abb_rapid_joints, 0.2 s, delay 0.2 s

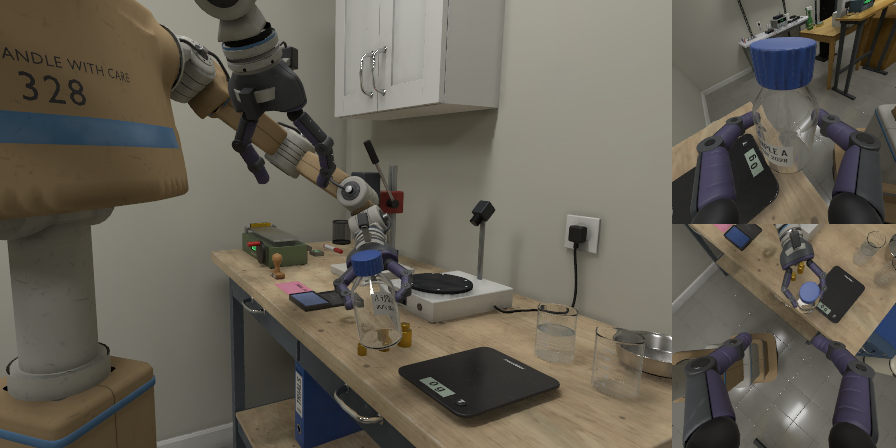R joints 97 7 -79 105 -67 1 -163, 328 79 354, 5 54 -84, 99 -11 -2, 71, tips 0 -46 146, 0 42 147. L joints 35 54 -62 79 -31 38 111, 412 216 157, 26 -90 -35, -96 -20 -19, 61, tips 0 41 146, 0 -37 146. Torso joints 720. Camera 558 -469 380, -29 94 -15, 95 30 1
T_ROB_R: MoveAbsJ [97.0,6.8,-79.4,104.5,-67.0,1.0,-162.6], vmax, fine, tool0;
T_ROB_R: g_MoveTo 71.3;
T_ROB_R: Set_thumb [0.0,-46.0,146.3];
T_ROB_R: Set_index [0.0,41.8,146.6];
T_ROB_L: MoveAbsJ [35.1,54.2,-61.7,79.3,-31.1,37.5,110.6], vmax, fine, tool0;
T_ROB_L: g_MoveTo 60.9;
T_ROB_L: Set_thumb [0.0,40.8,145.7];
T_ROB_L: Set_index [0.0,-36.8,146.2];
Set_torso [720.2];

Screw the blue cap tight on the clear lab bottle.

T_ROB_R: MoveAbsJ [99.1,-0.6,-89.8,93.3,-68.8,-2.0,-163.2], vmax, fine, tool0;
T_ROB_R: g_MoveTo 70.1;
T_ROB_R: Set_thumb [0.0,-43.9,146.2];
T_ROB_R: Set_index [0.0,43.4,146.7];
T_ROB_L: MoveAbsJ [62.1,28.4,-86.6,50.0,-48.4,50.5,98.6], vmax, fine, tool0;
T_ROB_L: g_MoveTo 46.1;
T_ROB_L: Set_thumb [0.0,10.6,138.0];
T_ROB_L: Set_index [0.0,7.2,130.1];
